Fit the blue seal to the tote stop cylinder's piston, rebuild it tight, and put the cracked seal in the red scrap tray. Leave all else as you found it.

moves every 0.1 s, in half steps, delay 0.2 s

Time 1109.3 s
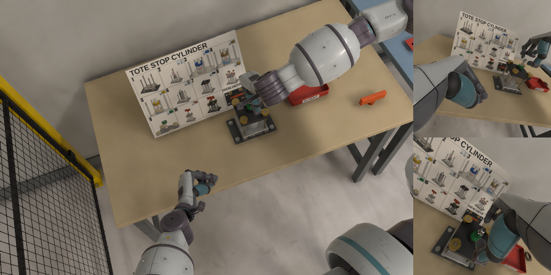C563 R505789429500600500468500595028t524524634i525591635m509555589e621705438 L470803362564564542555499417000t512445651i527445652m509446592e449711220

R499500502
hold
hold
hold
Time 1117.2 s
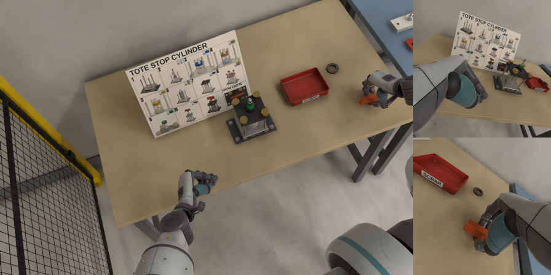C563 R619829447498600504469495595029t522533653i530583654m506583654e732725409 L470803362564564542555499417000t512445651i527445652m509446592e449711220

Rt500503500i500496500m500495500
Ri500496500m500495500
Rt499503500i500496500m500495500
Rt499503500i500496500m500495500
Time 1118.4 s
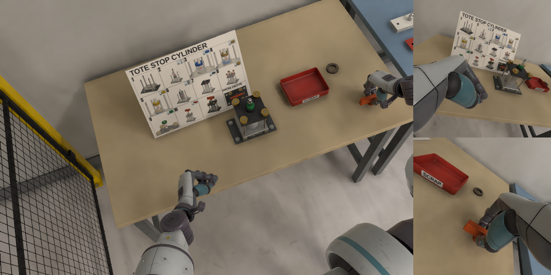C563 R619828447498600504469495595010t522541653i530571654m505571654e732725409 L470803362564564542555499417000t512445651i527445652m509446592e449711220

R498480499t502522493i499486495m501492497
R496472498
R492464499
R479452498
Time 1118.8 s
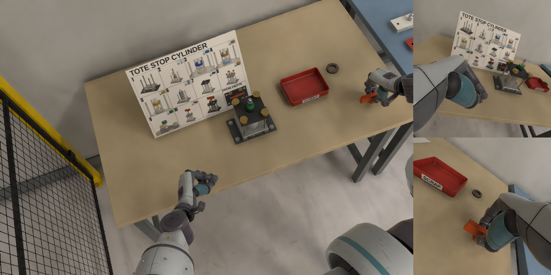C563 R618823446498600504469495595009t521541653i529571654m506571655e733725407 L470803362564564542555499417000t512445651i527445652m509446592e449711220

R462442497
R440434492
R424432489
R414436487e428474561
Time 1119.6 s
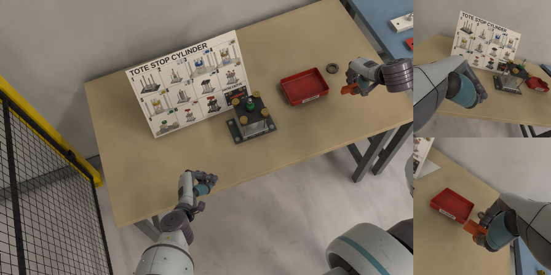C563 R589799442498600504469495595009t521541653i529571654m506571655e713717424 L470803362564564542555499417000t512445651i527445652m509446592e449711220

R401458486e394472550
R400462486500498500500e394472544
R399462483e393472537
R400466486e391476532
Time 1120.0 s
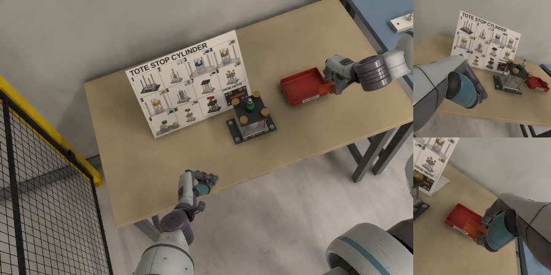C563 R568790439498600504468495595009t521541653i529571654m506571655e690711435 L470803362564564542555499417000t512445651i527445652m509446592e449711220

R397464487e391474525
R398468485e387482519
R395466486e390482514
R398474485e392484508
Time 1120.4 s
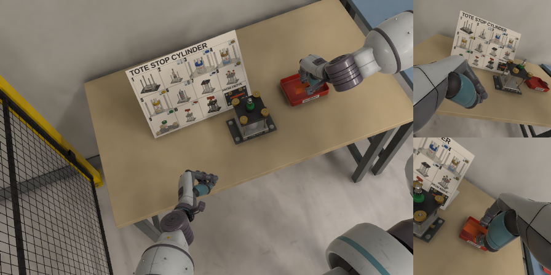C563 R546783435499600504468496595009t521541653i529571654m506571655e666705440 L470803362564564542555499417000t512445651i527445652m509446592e449711220

R398472485e393484502
R398476485e399486498
R397482487e400490494
R399484487e402494491
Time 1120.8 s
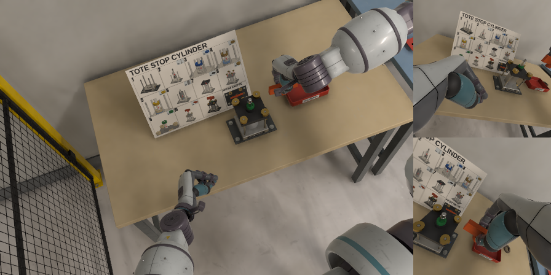C563 R526778432499600504468496595009t521541653i529571654m506571655e643702441 L470803362564564542555499417000t512445651i527445652m509446592e449711220

R407492484e411498488
R427502488
R449510491
R478516495
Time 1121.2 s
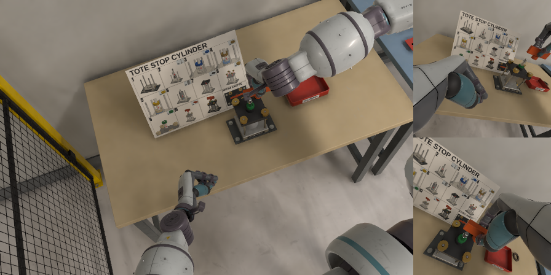C563 R505777429499600504468496595009t521541653i529571654m506571655e624702438 L470803362564564542555499417000t512445651i527445652m509446592e449711220

hold
hold
R502500501
hold
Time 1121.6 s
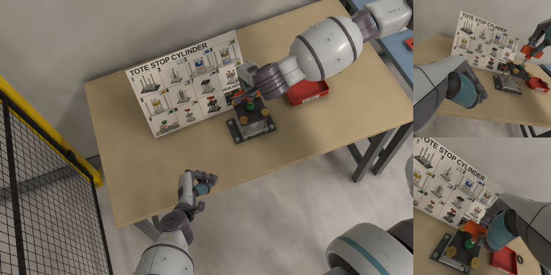C563 R503778429498600504468495595009t521541653i529571654m506571655e621703438 L470803362564564542555499417000t512445651i527445652m509446592e449711220

hold
hold
hold
hold
hold
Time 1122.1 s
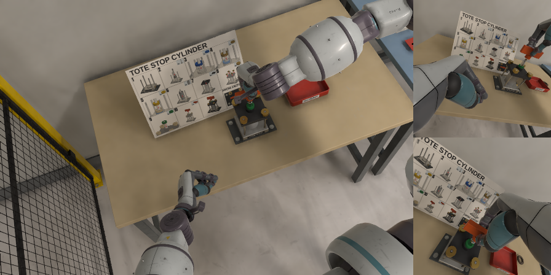C563 R503779429498600504468495595009t521541653i529571654m506571655e621703438 L470803362564564542555499417000t512445651i527445652m509446592e449711220

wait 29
R500502500501496498500
R501506498502494496500
R501508498
R500508500
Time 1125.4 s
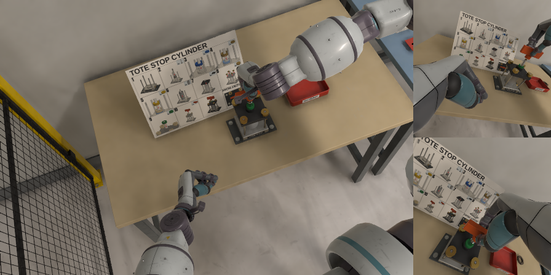C563 R503779429499600505466495594009t521541653i529571654m506571655e621704438 L470803362564564542555499417000t512445651i527445652m509446592e449711220

R500508500
R498508499
hold
hold
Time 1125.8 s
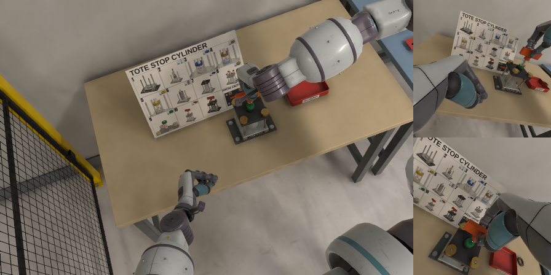C563 R503781429500600505466495594009t521541653i529571654m506571655e620705438 L470803362564564542555499417000t512445651i527445652m509446592e449711220

hold
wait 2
R503498499
hold
hold
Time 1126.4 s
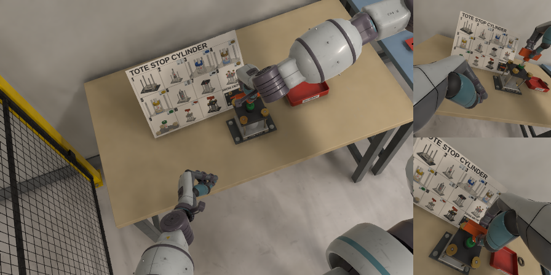C563 R503781429500600505466495594009t521541653i529571654m506571655e620705438 L470803362564564542555499417000t512445651i527445652m509446592e449711220

Rt501521493i501486495
hold
hold
R500500500
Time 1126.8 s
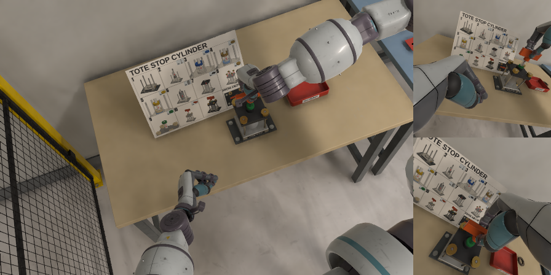C563 R503781429500600505466495594009t521541653i531571654m506571655e620705438 L470803362564564542555499417000t512445651i527445652m509446592e449711220

hold
Rt502525491i498485494m500490495
R500506500t502529489i498483493m500488495
R500512500t503530488i499482492m500488494
R500516500i500481492e494504499
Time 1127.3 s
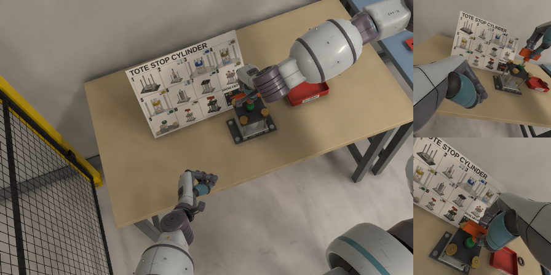C563 R503782429500600505466495594009t521541653i530571654m506571655e620705438 L470803362564564542555499417000t512445651i527445652m509446592e449711220

R500514500e496498498
R501510498e500500500
R500512500i498483493
hold
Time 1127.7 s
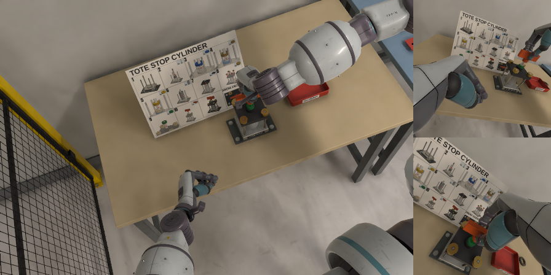C563 R503784429499600505466495594008t522542653i532570654m506571654e620705438 L470803362564564542555499417000t512445651i527445652m509446592e449711220

hold
R502504501
R502494501
R500484500
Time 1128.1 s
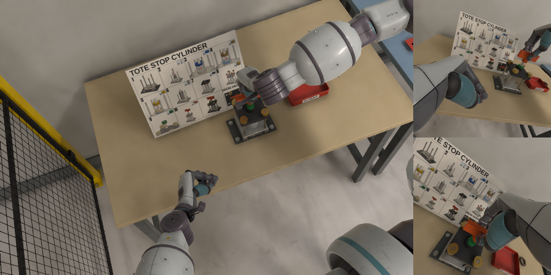C563 R503784429499600505466495594008t522542653i531571654m506571654e620706438 L470803362564564542555499417000t512445651i527445652m509446592e449711220

R500474500
R500476500
hold
R501492498
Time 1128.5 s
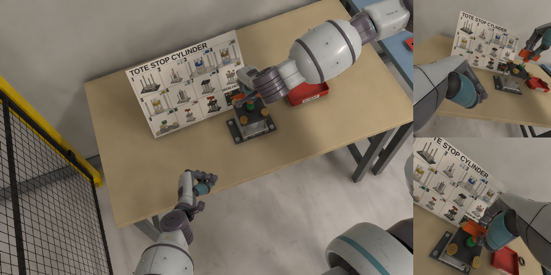C563 R503781429500600505466495594008t522542653i531571654m506571655e620704438 L470803362564564542555499417000t512445651i527445652m509446592e449711220

hold
R500494500
hold
hold
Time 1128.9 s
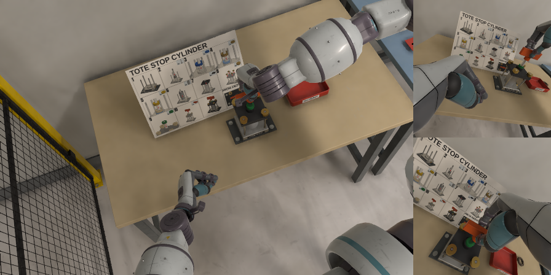C563 R503781429500600505466495594008t522542653i531571654m506571655e620704438 L470803362564564542555499417000t512445651i527445652m509446592e449711220

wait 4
Ri498482492
hold
hold
hold
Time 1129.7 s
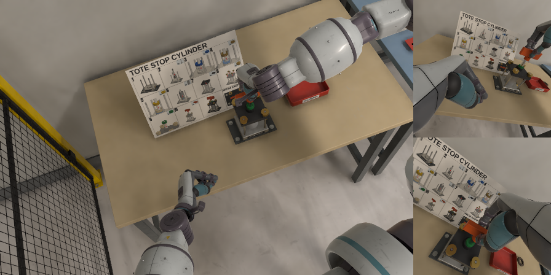C563 R503781429500600505466495594008t522542653i531571654m506571655e620704438 L470803362564564542555499417000t512445651i527445652m509446592e449711220

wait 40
Rt504530488
hold
R500502500
R501512498
R501518498
R500516500
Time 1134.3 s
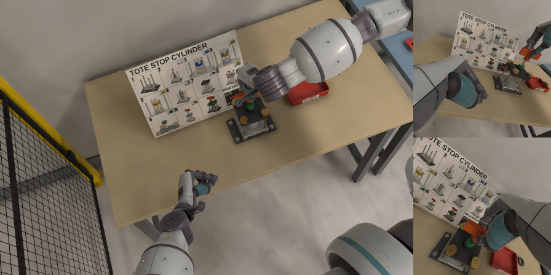C563 R503783429500600505466495594008t522542653i531571654m506571655e620705438 L470803362564564542555499417000t512445651i527445652m509446592e449711220

R500508500e498498499
R503504499
hold
hold
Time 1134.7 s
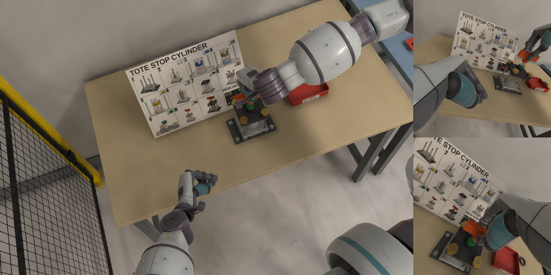C563 R503784429500600505466495594008t522542653i531571654m506571654e620705438 L470803362564564542555499417000t512445651i527445652m509446592e449711220

hold
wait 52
R500502500t504527490i498483493
R500504500t501513496i499492497m500495498
Rt500499500i501500500m500501500
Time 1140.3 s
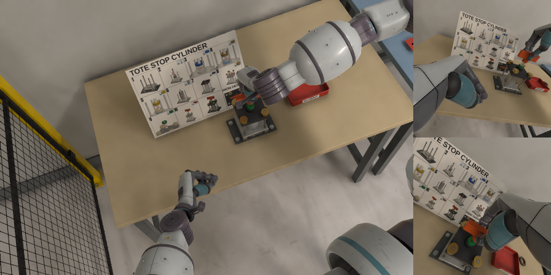C563 R503784429500600505466495594008t522542653i529571654m506571654e620706438 L470803362564564542555499417000t512445651i527445652m509446592e449711220

R502500501i501500500
R502490501i501500500m500501500
R500476500t500500499i500501500m500501500
R500458500t500499500i500502500m500502500
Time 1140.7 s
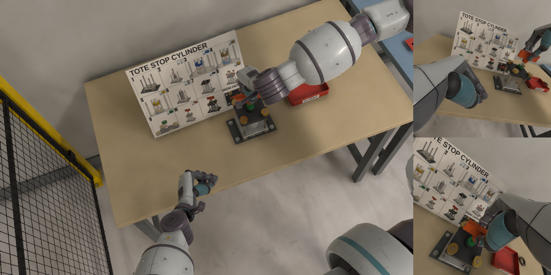C563 R504783429500600505466495594013t522539653i531573655m505572655e620705438 L470803362564564542555499417000t512445651i527445652m509446592e449711220

R500452500t500495500i500506500m500506500e502474496
R500468500t500491501i500509500m500510500e503476497
Rt500490500i499511500m500512500e501490498
Rt500492500i499509500m500510500
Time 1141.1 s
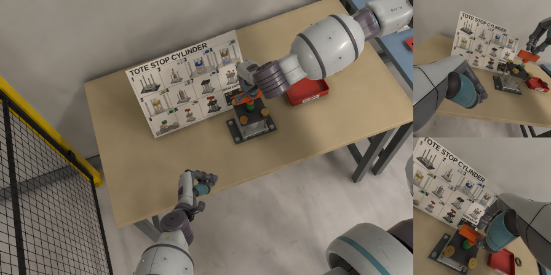C563 R504775429500600505466495594027t522533653i531580655m505581655e621701437 L470803362564564542555499417000t512445651i527445652m509446592e449711220

Rt500497500
Ri500503500
hold
hold
